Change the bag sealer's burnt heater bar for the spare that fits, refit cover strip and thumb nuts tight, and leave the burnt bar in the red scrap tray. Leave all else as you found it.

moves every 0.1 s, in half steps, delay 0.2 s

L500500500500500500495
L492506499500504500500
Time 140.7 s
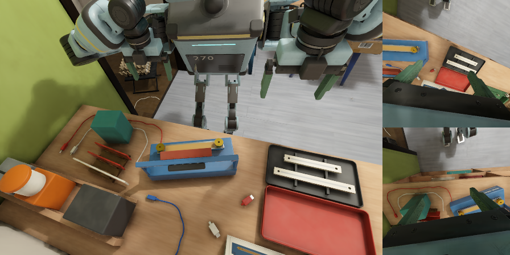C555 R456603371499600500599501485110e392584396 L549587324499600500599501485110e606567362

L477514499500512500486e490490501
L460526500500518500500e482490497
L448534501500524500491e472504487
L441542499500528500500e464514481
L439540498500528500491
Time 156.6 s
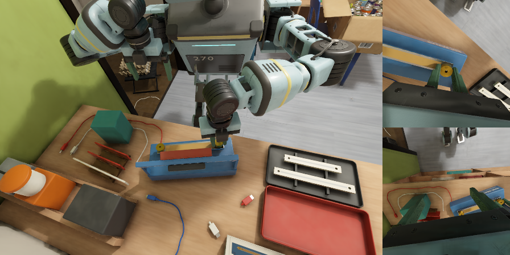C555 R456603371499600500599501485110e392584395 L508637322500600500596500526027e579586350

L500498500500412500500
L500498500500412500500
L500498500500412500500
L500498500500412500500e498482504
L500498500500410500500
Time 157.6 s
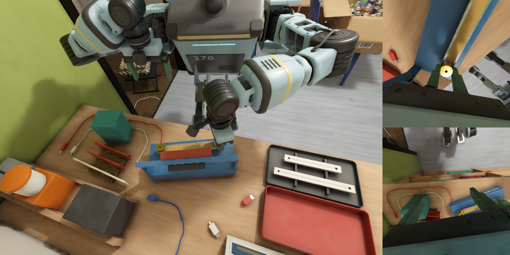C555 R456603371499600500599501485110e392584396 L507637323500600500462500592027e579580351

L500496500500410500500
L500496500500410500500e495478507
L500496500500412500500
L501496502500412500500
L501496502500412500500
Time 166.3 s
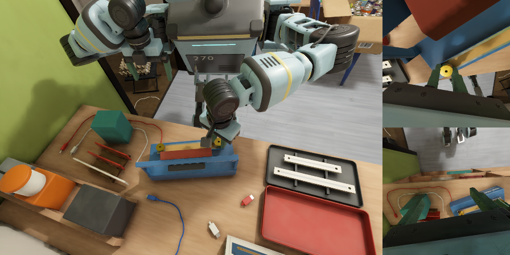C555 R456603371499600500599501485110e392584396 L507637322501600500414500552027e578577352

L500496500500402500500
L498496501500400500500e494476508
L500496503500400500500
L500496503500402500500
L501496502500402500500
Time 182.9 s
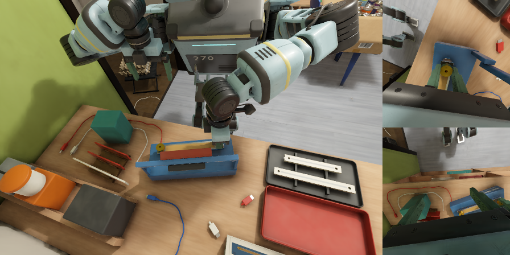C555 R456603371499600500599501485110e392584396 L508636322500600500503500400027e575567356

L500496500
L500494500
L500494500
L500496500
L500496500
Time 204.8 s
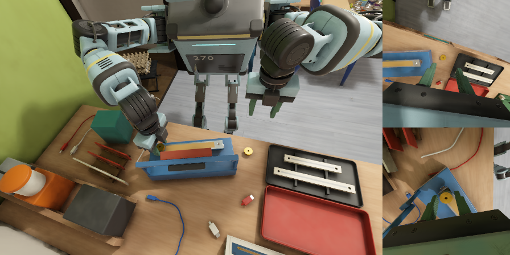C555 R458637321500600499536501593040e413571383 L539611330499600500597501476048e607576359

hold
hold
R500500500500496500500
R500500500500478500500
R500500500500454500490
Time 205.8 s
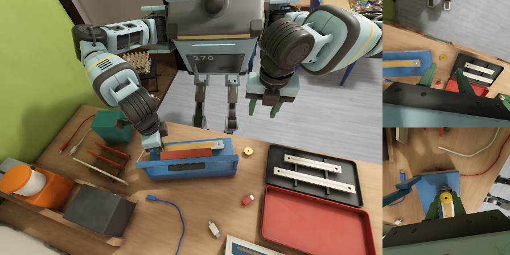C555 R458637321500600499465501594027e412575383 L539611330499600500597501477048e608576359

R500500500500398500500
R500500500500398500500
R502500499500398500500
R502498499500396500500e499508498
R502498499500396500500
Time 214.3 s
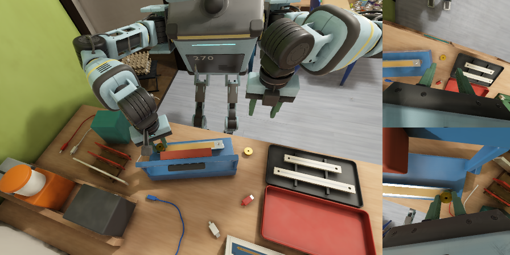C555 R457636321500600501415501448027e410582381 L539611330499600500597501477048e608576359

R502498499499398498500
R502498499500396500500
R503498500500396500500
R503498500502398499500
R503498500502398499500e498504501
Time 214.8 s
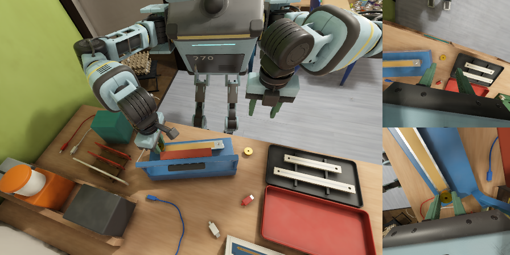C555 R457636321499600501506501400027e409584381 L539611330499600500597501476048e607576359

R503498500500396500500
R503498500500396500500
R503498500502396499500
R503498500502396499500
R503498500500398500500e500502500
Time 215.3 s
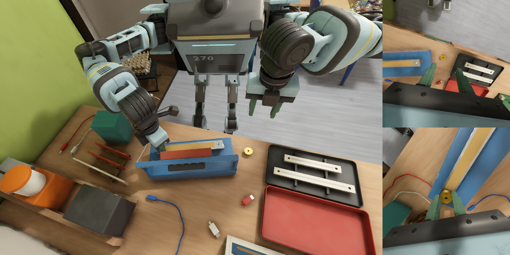C555 R458636321499600500581501441027e409587381 L539611330499600500597501477048e607576359

R501498502500398500500
R501498502500400500500
R501498502500418500500
R501498502500442500500
R501498502500470500500
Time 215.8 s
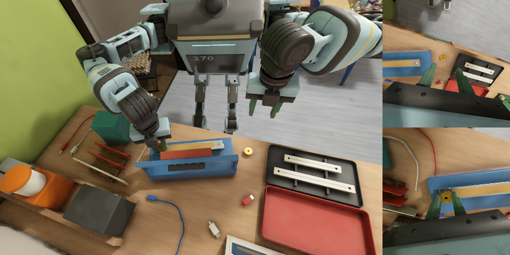C555 R458636321499600499596501528027e409588380 L539611330499600500597501477048e607576359

R501498502500490500500
hold
hold
R500498503500500500515
R500498503500500500513
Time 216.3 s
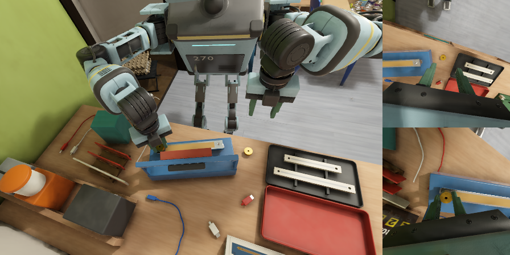C555 R458636321499600499591501541027e409589380 L539611330499600500597501476048e607576359

hold
hold
R499502498500512500500
R499500498500534500500
R500500500500560500500e503488500
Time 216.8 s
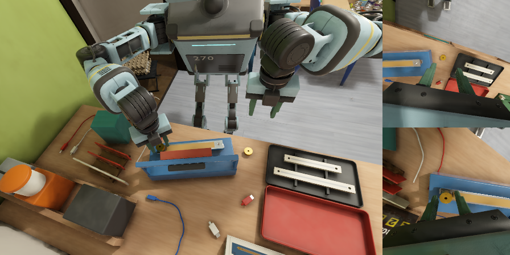C555 R458636321499600499593501538040e409589380 L539611330499600500597501476048e607576359

R502500499500584500500
R502500499500596500500
R500502500502602499500
R500500500502604499500
R500500500500602500500
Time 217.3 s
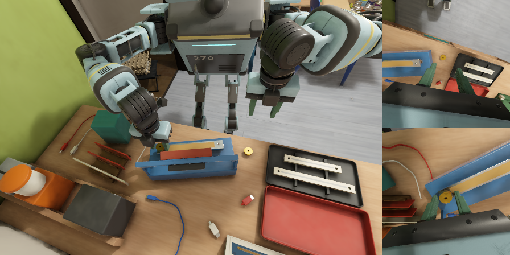C555 R458636321500600500588501452040e409587380 L539611330499600500597501477048e607576359

R500500500500602500500e501488502
R500500500500604500500
R500498500500602500500
R500500500500602500500
R500500500500604500500e501484504
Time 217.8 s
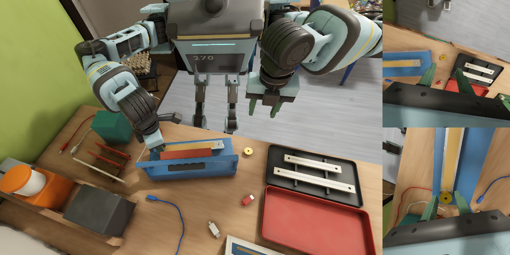C555 R458636321500600501519501402040e409585381 L539611330499600500597501476048e608576359

R501500502500604500500
R500498500500602500500
R500500500500602500500
R500502500500602500500
R500500500500602500500
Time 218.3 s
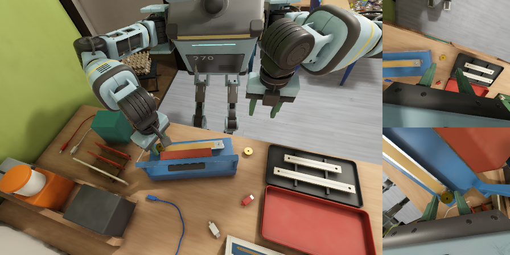C555 R458636321501600501429501430040e410582381 L539611330499600500597501477048e608576359

R500500500500602500500
R500500500500604500500e504486502
R500502500500604500500
R500500500500602500500
R500500500500602500500e505482503
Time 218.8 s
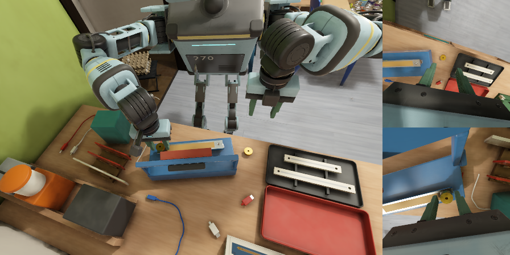C555 R458636321501600500402501520040e411579382 L539612330499600500597501476048e607576359

R500498500500604500500
R500498500500602500500
R500500500501602502500
R500500500500602500500
R502500499500602500500
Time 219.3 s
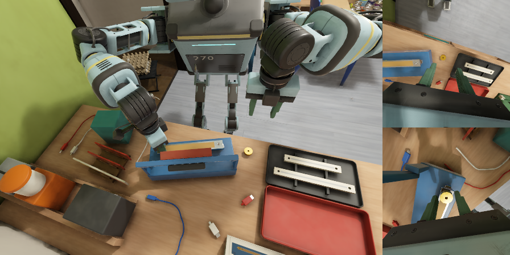C555 R458636321500600499471501596040e412575382 L539611330499600500597501476048e607576359

R500500500500592500500e508482503
R500498500500572500500
R500498500500544500500
R500500500500518500500
hold
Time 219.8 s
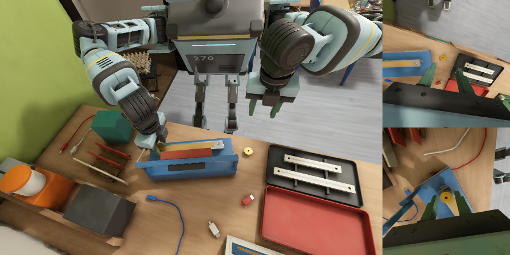C555 R458636321500600499534501594040e414572383 L539611330499600500597501477048e607576359

hold
R500500500500500500480
hold
hold
hold
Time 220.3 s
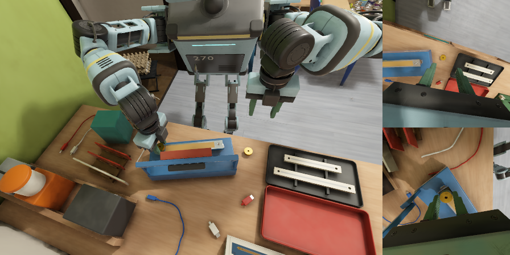C555 R458636321500600499536501593027e414571383 L539611330499600500597501477048e607576359

R500500500500488500500
R498500501500466500500
R498500501500442500490
R498500501500416500500
R500500500500402500500
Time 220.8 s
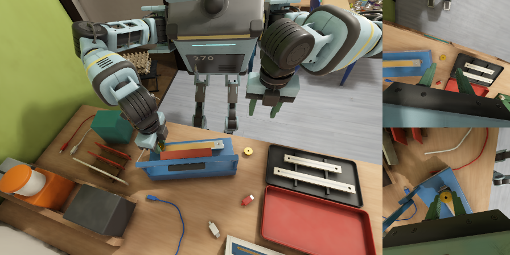C555 R458636321500600499504501600027e413573383 L539611330499600500597501477048e608576359

R499500498500398500500
R499500498500398500500e497510497
R499500498500398500500
R500500497500396500500
R500500497500396500500
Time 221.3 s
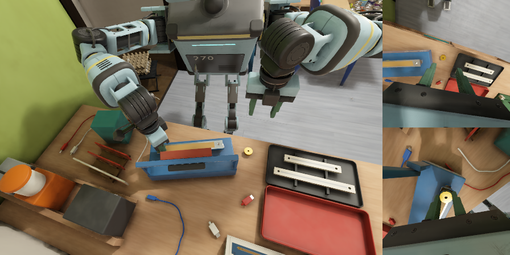C555 R458636321501600500419501559027e411577382 L539611330499600500597501476048e607576359

R500500497500398500500
R500500497500398500500e497508500
R503498497500396500500
R503498497500396500500
R503498497499396498500
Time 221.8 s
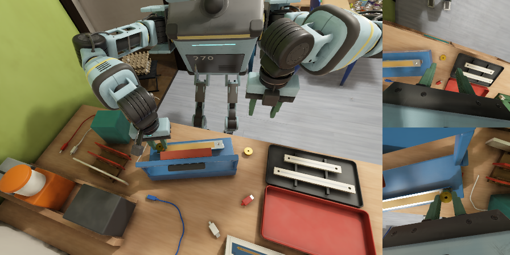C555 R457636321500600501403501475027e410580382 L539611330499600500597501476048e607576359

R503498497499398498500
R505498496499398498500e500502500
R505498496499396498500
R505498496499396498500
R504498499500396497500
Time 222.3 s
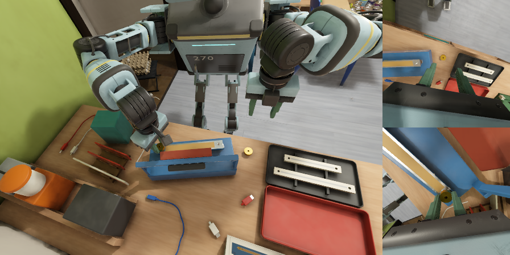C555 R457636321500600501467501406027e410583381 L539611330499600500597501477048e607576359

R504498499500396500500
R504498499500396500500
R506498500502398499500
R506498500502398499500e503502497
R504500502502396499500
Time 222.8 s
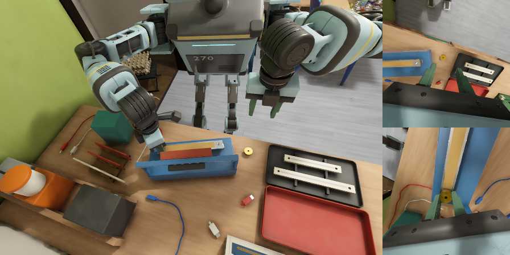C555 R457636321499600500567501426027e409586381 L539611330499600500597501477048e607576359

R504500502502396499500
R504500502502396499500
R503500503502396499500
R503500503502408499500
R501500502501430502500e503496500
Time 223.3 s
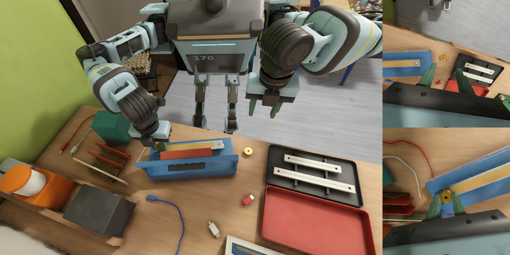C555 R458636321499600499599501514027e409588380 L539612330499600500597501477048e608576359

R501500502501456502500
hold
R500500503500496500500
hold
hold
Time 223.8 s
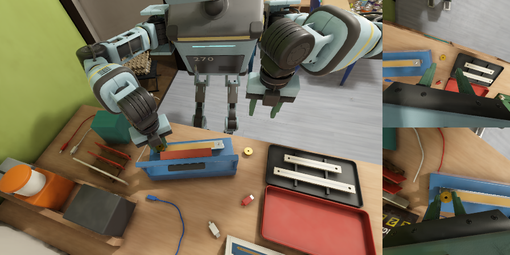C555 R458636321499600499591501541027e409588380 L539611330499600500597501477048e607577359

R500500503503500500515
R500500503503500500513
R500500500500500500500
hold
R500500500500512500500
R500500500500534500500
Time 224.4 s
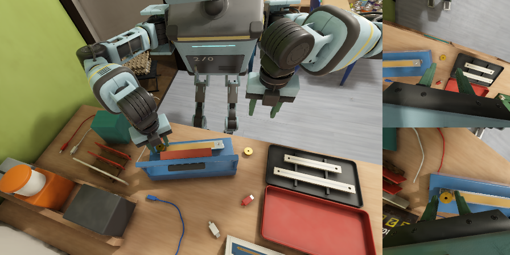C555 R458636321499600500591501541040e409588380 L539611330499600500597501476048e607577359

R500500500500558500500
R500500500500584500500
R500500500500598500500
R500500500500602500500e500490503
R500500500500602500500
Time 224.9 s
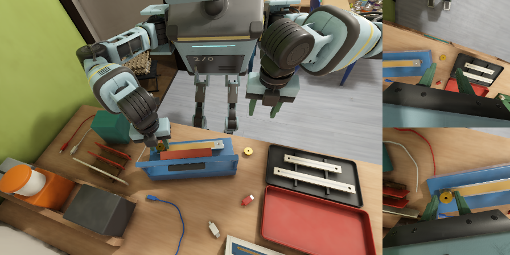C555 R458636321499600500598501480040e409587380 L539611330499600500597501477048e607577359

R500500500500602500500
R500500500500604500500
R500500500500604500500e501484504
R501500502500602500500
R501498502500602500500
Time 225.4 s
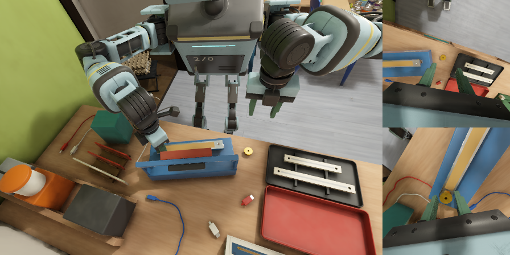C555 R458636321500600501547501412040e410584381 L539611330499600500597501477048e607577359

R501500502500604500500
R500500500500602500500
R500500500500602500500
R500500500500604500500e503484503
R500500500500604500500
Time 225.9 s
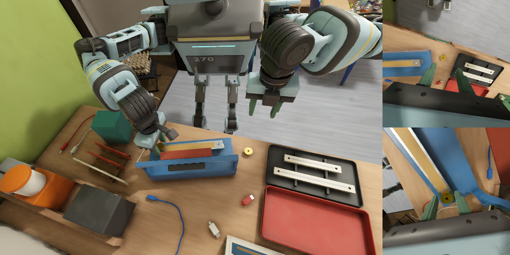C555 R458636321501600501444501417040e410582381 L539611330499600500597501477048e607577359

R500498500500602500500
R497502500500602500500
R499500498500602500500
R500500500500602500500e505482503
R500500500500604500500
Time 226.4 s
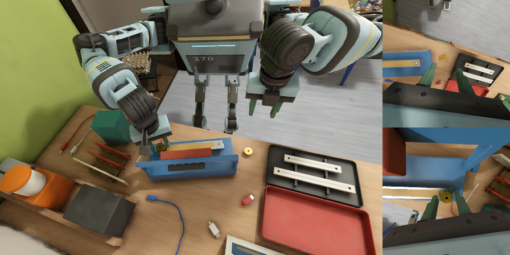C555 R457636321501600500400501490040e410579382 L539612330499600500597501476048e607577359

R500500500500604500500
R500500500500602500500
R500500500500602500500
R500500500500602500500e510480502
R500500500500602500500
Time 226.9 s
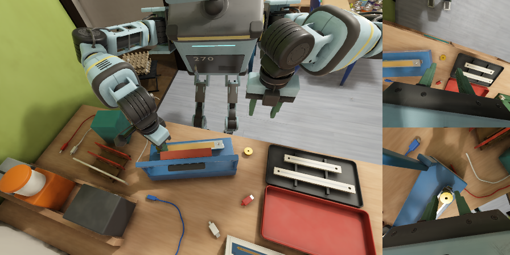C555 R458636321501600499437501577040e412575383 L539611330499600500597501477048e607577359

R500498500500602500500
R500500500500592500500
R500500500500572500500
R500500500502544499500
R500498500502518499500
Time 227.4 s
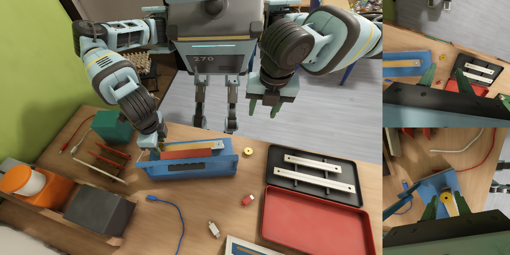C555 R458636321500600499523501597040e414571384 L539611330499600500597501477048e607577359

R500500500
hold
R500500500500500500480
hold
hold
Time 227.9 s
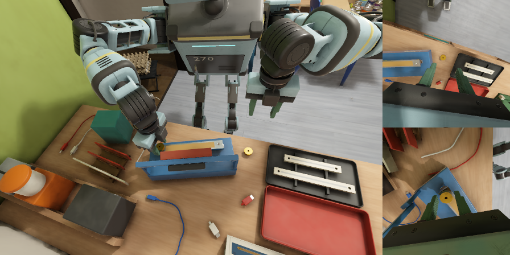C555 R458636321500600499536500593040e414571384 L539611330499600500597501477048e607577359

R500500500
R500500500500488500500
R500500500500466500500
R500500500500440500490
R500498500500416500500e497506500
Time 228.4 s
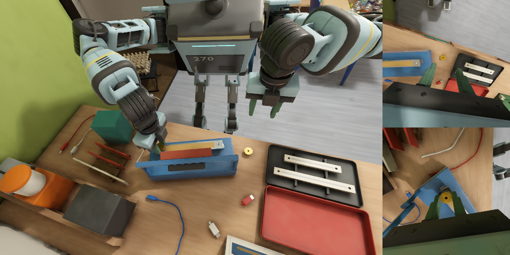C555 R458636321500600500529500596027e414571383 L539611330499600500597501477048e607577359

R500498500500402500500
R500498500498398501500
R500498500500398500500
R502498499500398500500
R502496499499398498500
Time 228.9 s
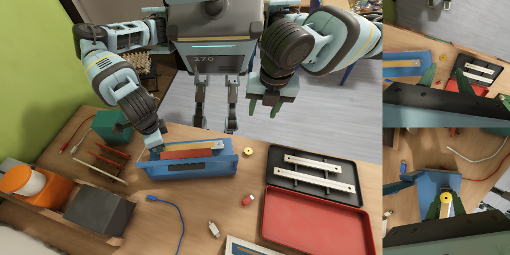C555 R458636321500600500440500580027e412575383 L539611330499600500597501477048e607577359

R502496499499396498500e496508498
R502496499500396500500
R502496499500398500500
R502496499499398498500
R503496497499396498500
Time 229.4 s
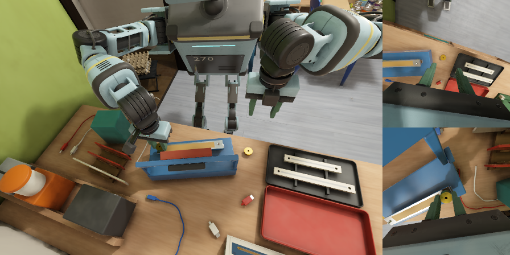C555 R457636321500600501400500495027e411579382 L539611330499600500597501476048e607577359

R503496497500396500500
R502496499499398498500e499504498
R502496499499398498500
R503496497500398500500
R503496497502396499500
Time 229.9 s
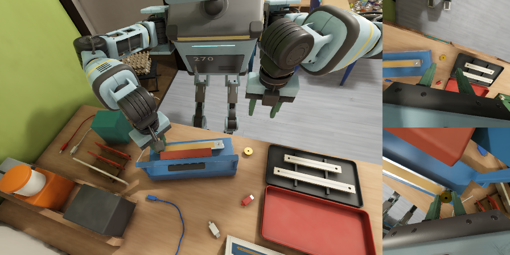C555 R457635321500600501449500414027e410582382 L539611330499600500597501477048e607577359

R502496499500396497500
R503498500499398498500
R503500500500398500500e498504501
R502500499500396500500
R502500499500396500500
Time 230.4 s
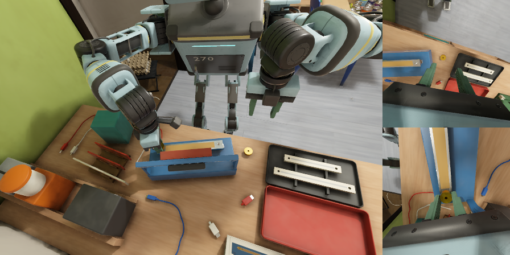C555 R458635321500600500534501406027e409585381 L539611330499600500597501477048e607577359

R503500500500398500500
R501502502500398500500
R500502500500396500500e498502501
R500500500500396500500
R500498500500408500500
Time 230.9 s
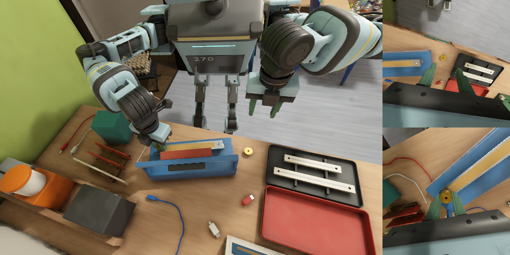C555 R458635321499600500597501476027e409587381 L539611330499600500597501477048e607577359

R500498500500430500500
R500500500500456500500
R500500500
hold
R500500500501500502500
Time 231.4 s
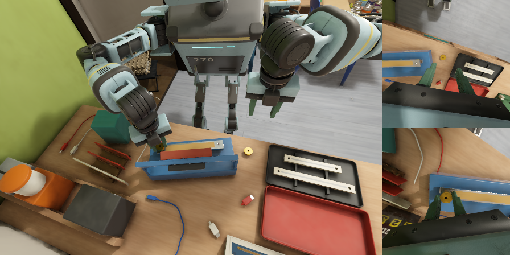C555 R458635321500600499591501541027e409588380 L539611330499600500597501477048e607577359

hold
R500500500500500500500
R500498500
R500496500
R500494500
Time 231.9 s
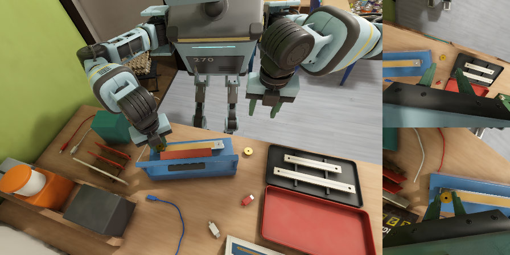C555 R458635321499600500591501541027e409588380 L539611330499600500597501476048e607577359

hold
R500496500
hold
hold
hold
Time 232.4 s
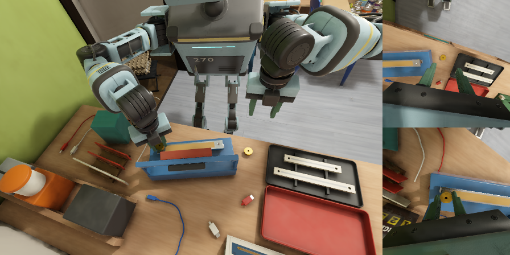C555 R458634321499600500591501541027e409588380 L539611330499600500597501477048e607577359

R501486502e501484502 Le504492502
R502472506
R510478526
R515498551
R520502559
